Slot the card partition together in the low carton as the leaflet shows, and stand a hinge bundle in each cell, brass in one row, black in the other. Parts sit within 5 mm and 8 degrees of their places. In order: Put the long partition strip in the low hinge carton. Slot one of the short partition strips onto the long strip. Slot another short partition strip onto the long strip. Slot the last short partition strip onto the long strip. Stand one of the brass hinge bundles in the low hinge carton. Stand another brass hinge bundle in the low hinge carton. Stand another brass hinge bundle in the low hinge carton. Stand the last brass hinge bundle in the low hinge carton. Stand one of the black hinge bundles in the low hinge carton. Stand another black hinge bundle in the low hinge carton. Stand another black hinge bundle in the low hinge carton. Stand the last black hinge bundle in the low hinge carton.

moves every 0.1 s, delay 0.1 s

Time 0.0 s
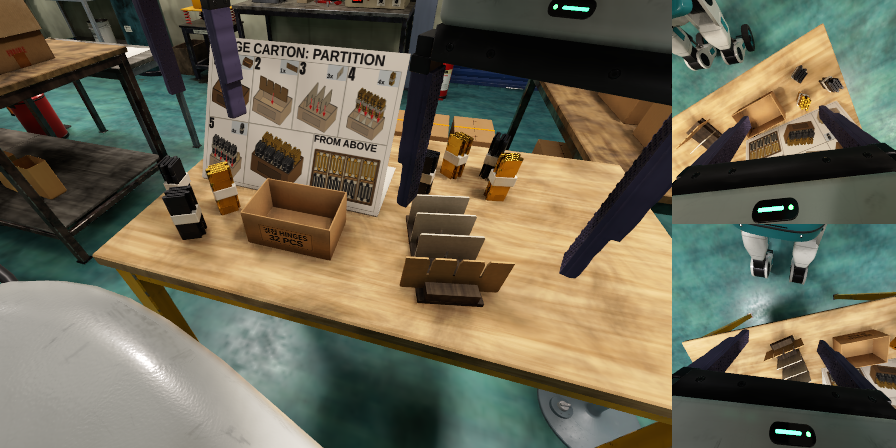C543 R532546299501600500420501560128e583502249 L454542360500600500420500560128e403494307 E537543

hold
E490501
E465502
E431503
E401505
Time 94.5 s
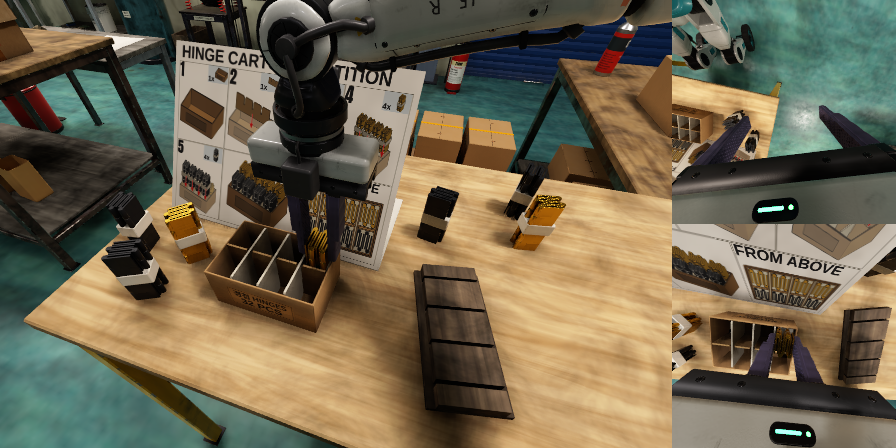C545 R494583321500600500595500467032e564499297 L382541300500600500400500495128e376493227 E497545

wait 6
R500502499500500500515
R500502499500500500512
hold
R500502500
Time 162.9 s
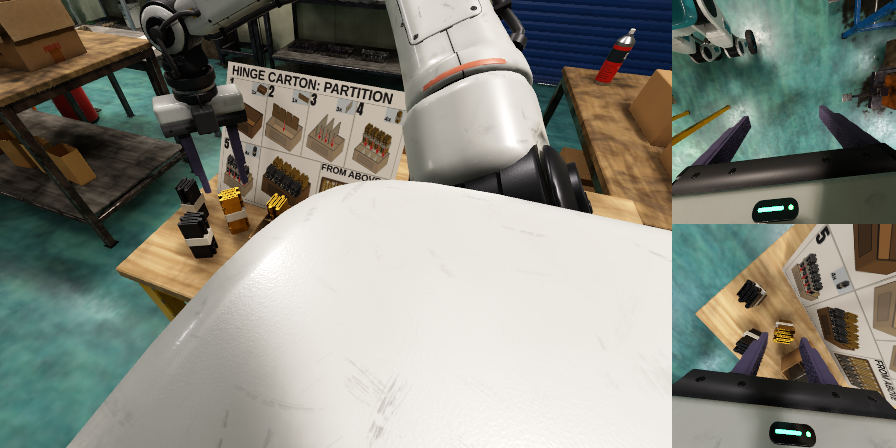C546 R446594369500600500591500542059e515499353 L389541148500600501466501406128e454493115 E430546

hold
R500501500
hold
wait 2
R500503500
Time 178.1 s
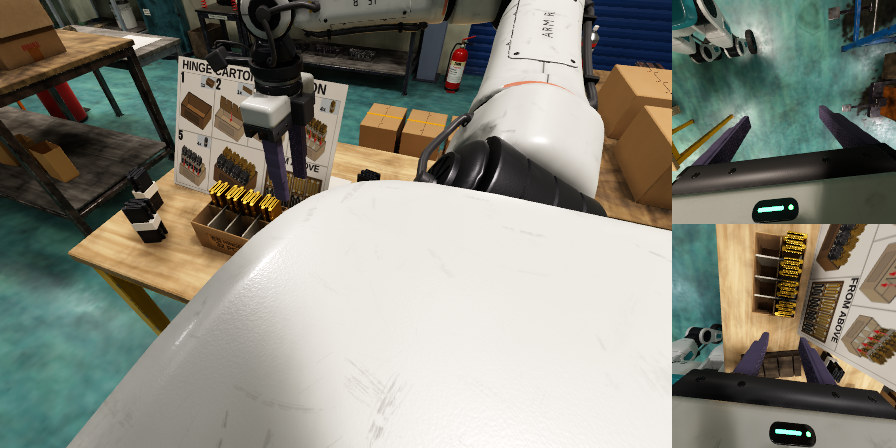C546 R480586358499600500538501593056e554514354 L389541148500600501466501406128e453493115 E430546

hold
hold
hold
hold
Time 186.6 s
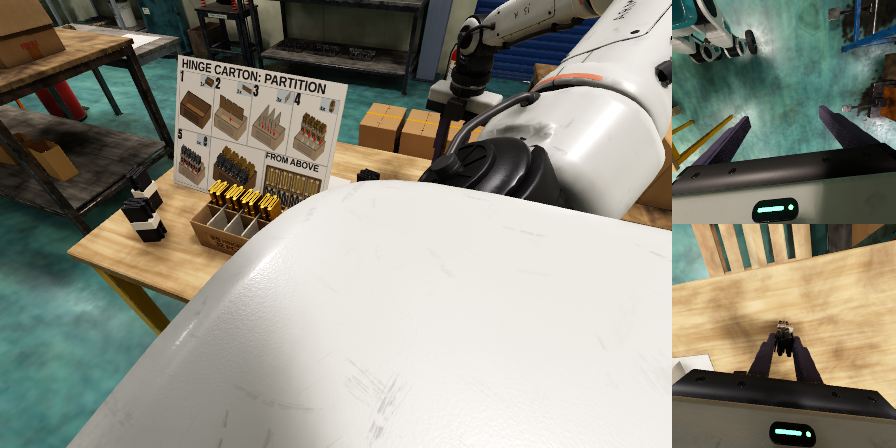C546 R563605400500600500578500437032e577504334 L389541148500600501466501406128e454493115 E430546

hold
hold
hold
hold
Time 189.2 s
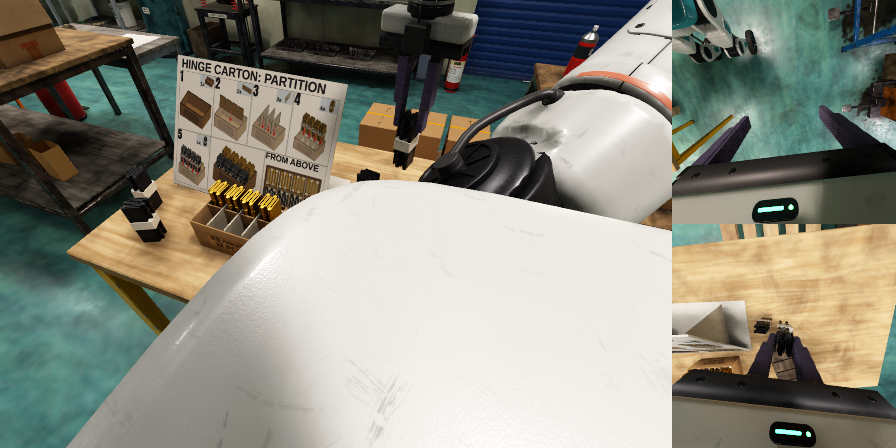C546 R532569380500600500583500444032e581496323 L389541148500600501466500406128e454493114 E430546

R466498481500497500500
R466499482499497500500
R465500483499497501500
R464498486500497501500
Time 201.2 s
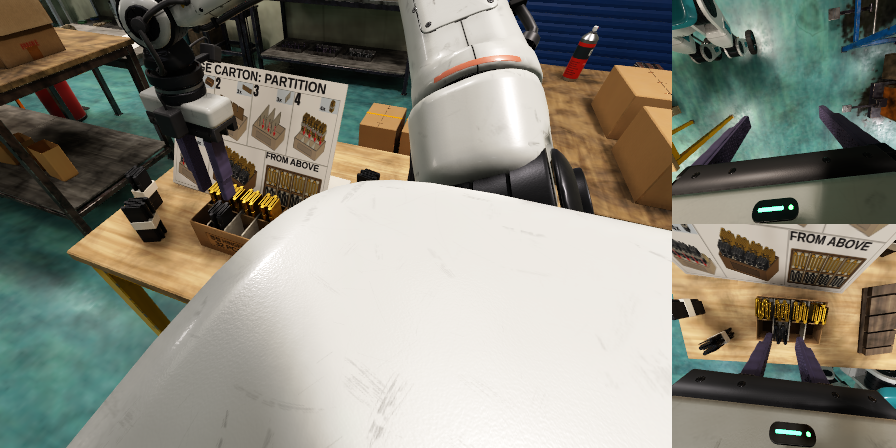C546 R448588358499600500589501455043e519495351 L389541148500600501466501406128e454493115 E430546

R528498500500517499500
R528500501500518500500
R528500501500518500500
R529499501499517499500
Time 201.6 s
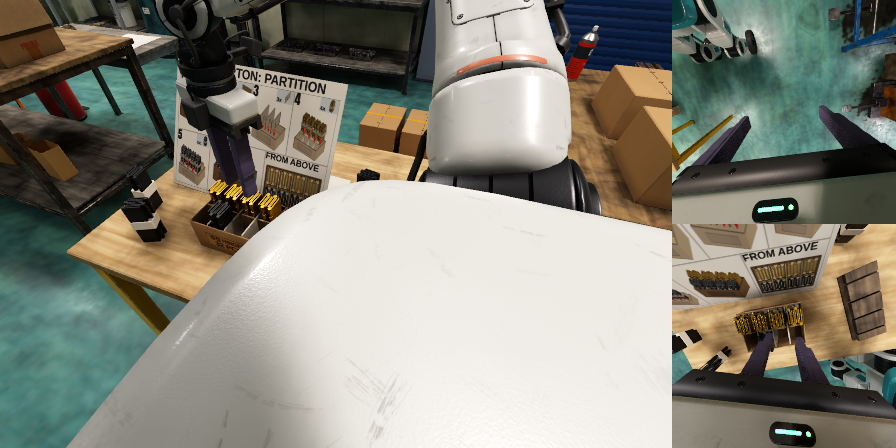C546 R460587358499600501574501433043e531494351 L389541148500600501466501406128e454493115 E430546

R529499501499517499500e527503497
R528499501500517499503e526501495
R528500501500517499500
R529501502500517499500
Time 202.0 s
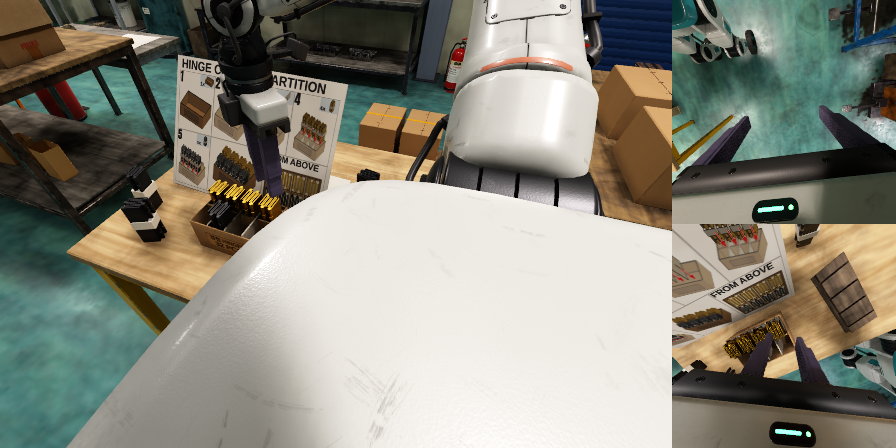C546 R472586359499600500554501416043e543495349 L389541148500600501466501406128e454493114 E430546

R528501502500517499500
R528500501500518499504
R528499501500518499500
R528499501500517499500
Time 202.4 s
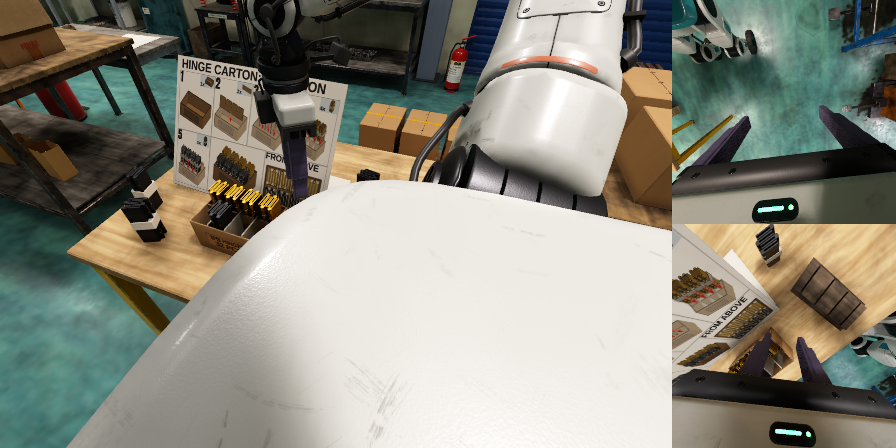C546 R485587359499600500529501404047e553492344 L389541148500600501466501406128e454493114 E430546

R529499501500517500500
R529499502500517500500
R527499503500517499500
R526500504500517499500
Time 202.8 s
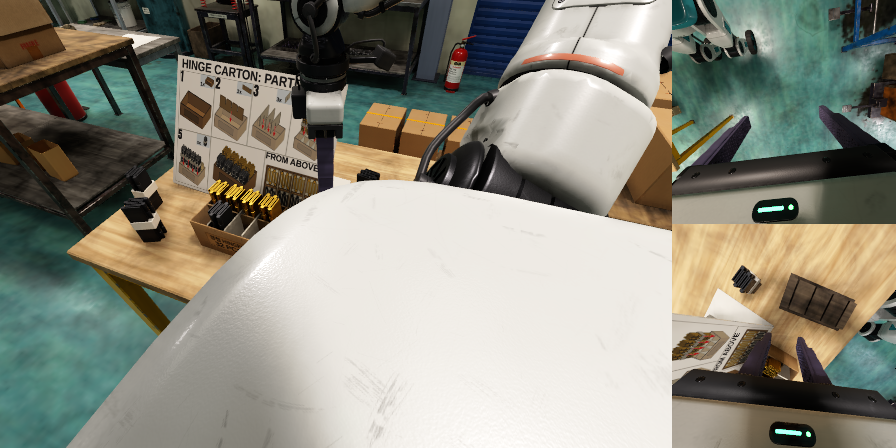C546 R497586360499600501503501400047e561487335 L389541148500600501466501406128e454493115 E430546

R526501507500517499500
R526501509500517500500
R523501514500517500500
R519500519500517499500e503501498
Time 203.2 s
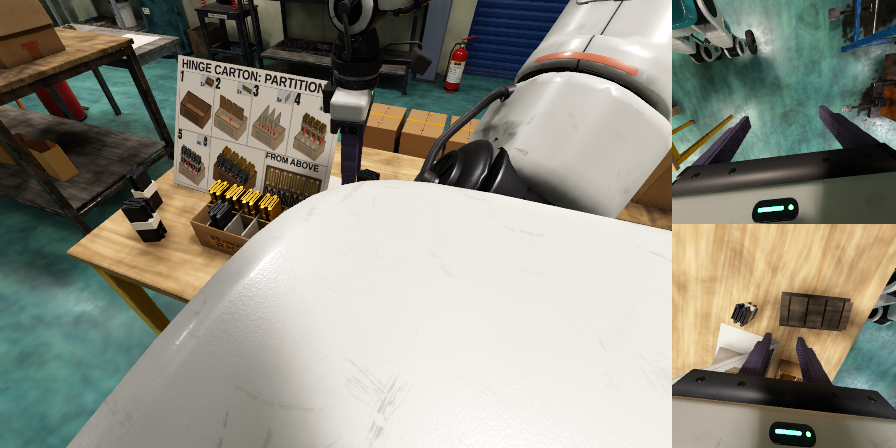C546 R509586363499600501477500403047e565484328 L389541148500600501466501406128e454493115 E430546

R515500523500517499500
R511501525500517500500
R507501527500512500500
R504501528500507499500
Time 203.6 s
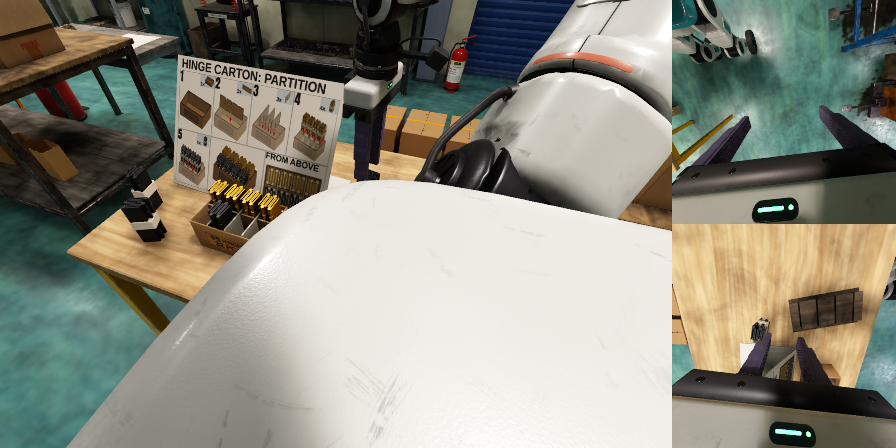C546 R516587372500600500452500412047e566484328 L389541148500600501466501406128e454493115 E430546

R504504528
R505507526
R503510518501500500500
R502513510
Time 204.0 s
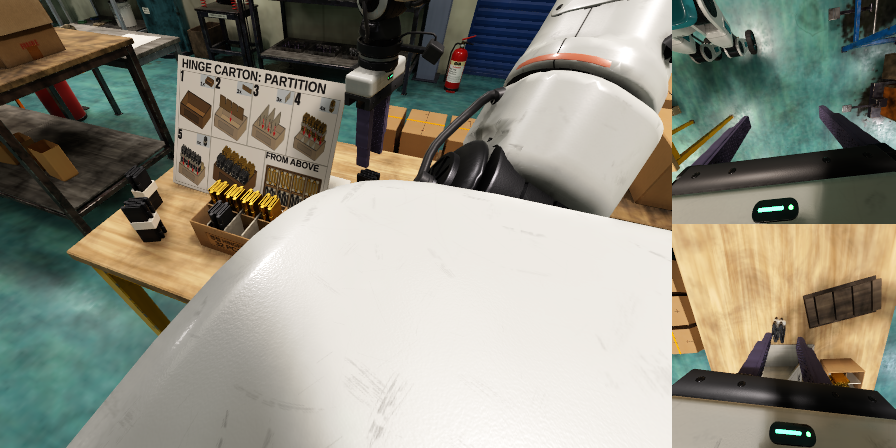C546 R518588384500600500447500415047e563488335 L389541148500600501466501406128e454493115 E430546

R500513504
R500510501
R499506499
hold
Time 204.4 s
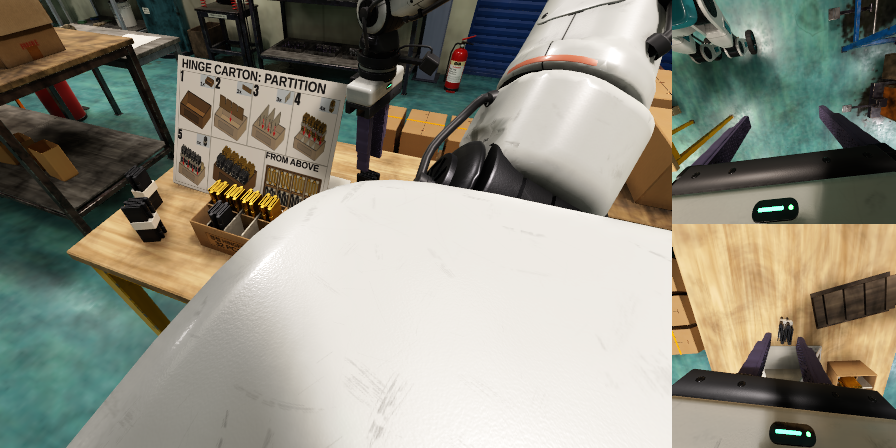C546 R518593387500600500446501416047e562490337 L389541148500600501466501406128e454493115 E430546

hold
hold
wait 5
R501503499
R501507498
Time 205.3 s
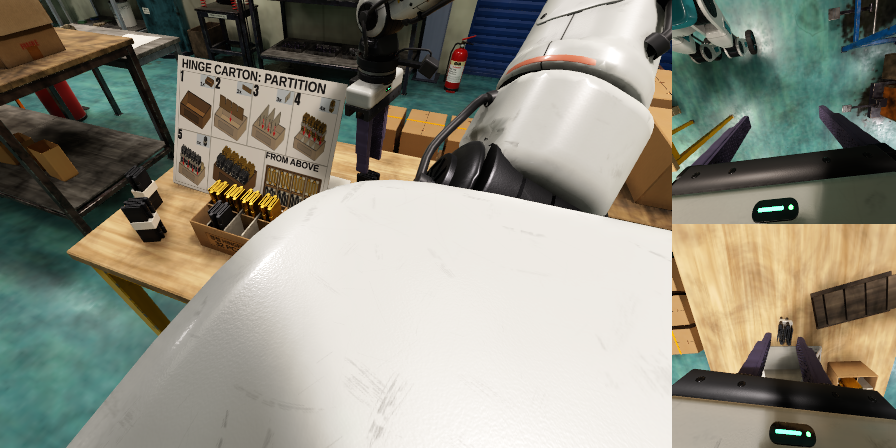C546 R518594386500600501446501416047e561490338 L389541148500600501466501406128e454493115 E430546

R501512498500499500500
R501516498e502507505
R501517499
R500516500
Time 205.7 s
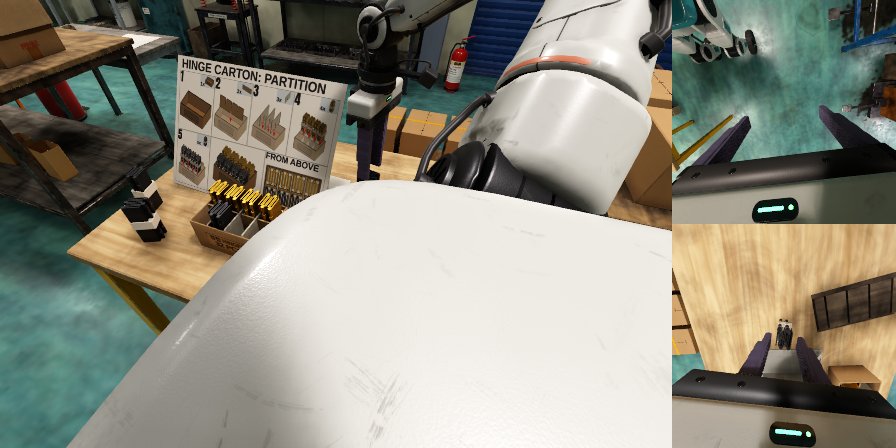C546 R518599386501600501447501415047e562492339 L389541148500600501466501406128e454493115 E430546

R500513500
R500510500
hold
hold
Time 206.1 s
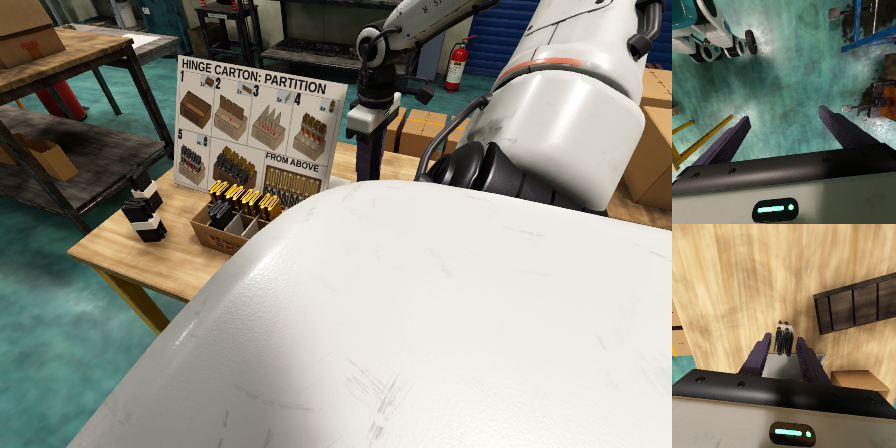C546 R518605386500600500447501415047e561494341 L389541148500600501466501406128e454493115 E430546

R500500500
hold
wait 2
R500500501
hold
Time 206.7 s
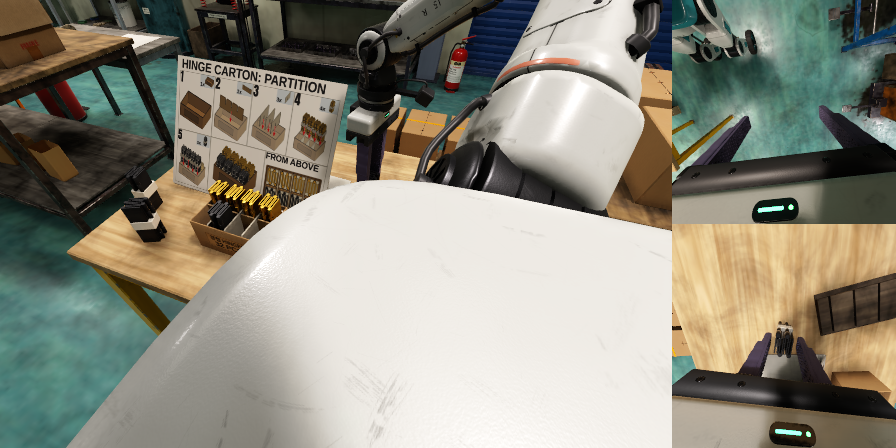C546 R518605386500600501447501415047e561495341 L389541148500600501466501406128e454493114 E430546

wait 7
R500500500500500500460
R500500500500500500460
R500500500500500500460
hold
hold
R500500500500500500468
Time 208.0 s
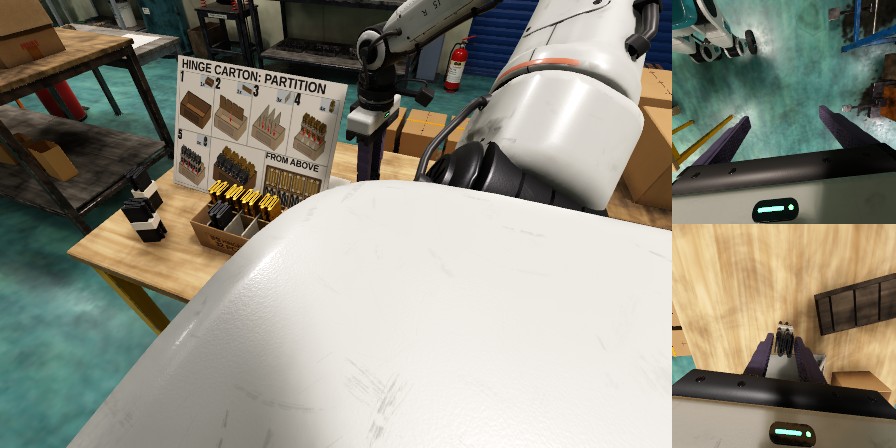C546 R518605386500600500447501415032e561495341 L389541148500600501466501406128e454493115 E430546

hold
hold
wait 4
R500497501
R501493501
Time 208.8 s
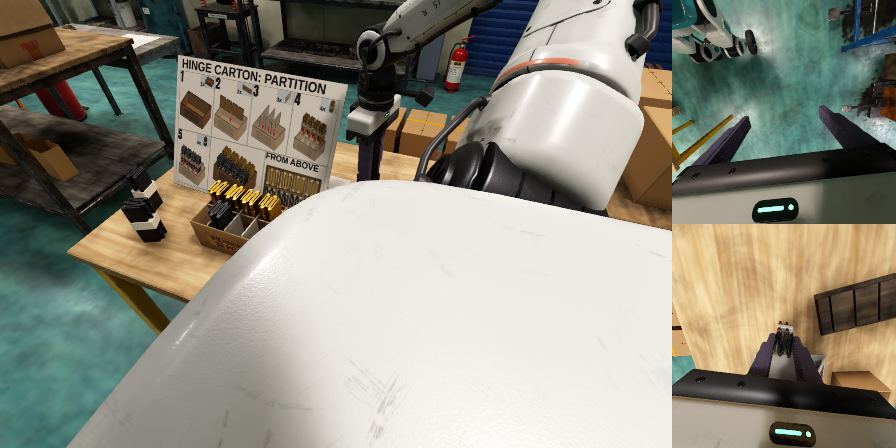C546 R518605386500600501447501415032e561495341 L389541148500600501466501406128e454493115 E430546

R500486500
R499481499
R500476499
R501473501
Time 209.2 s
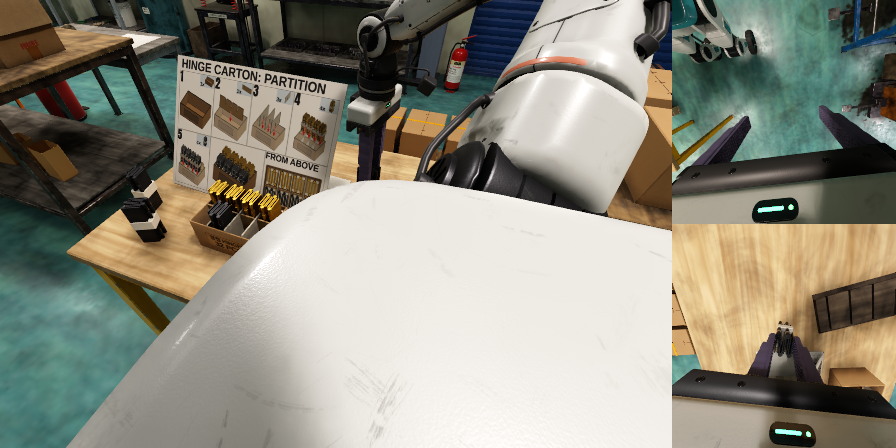C546 R518600386500600500447500415032e561493340 L389541148500600501466501406128e454493114 E430546

R500473501
R499474500
R499474499
R499473500e505495491
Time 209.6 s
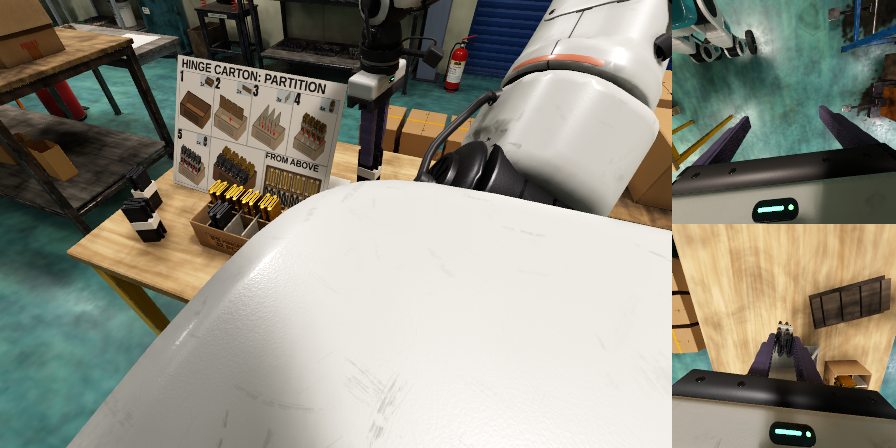C546 R518589386500600500447500415032e562489335 L389541148500600500466500406128e454493114 E430546

R500474500
R500474500
R499474498500497500500
R498475497500493500500
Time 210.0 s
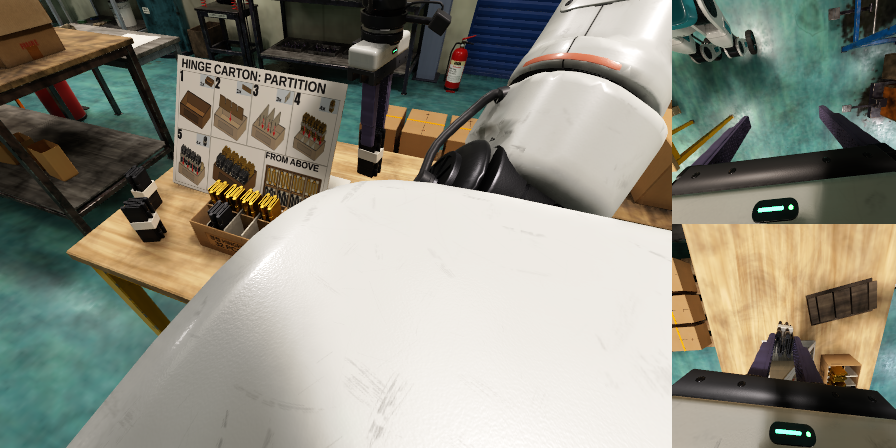C546 R518578386500600500448500415032e564486332 L389541148500600501466501406128e454493114 E430546

R493479492500488500500
R489485487500485500500
R486491483501483500500
R485495481500482501500
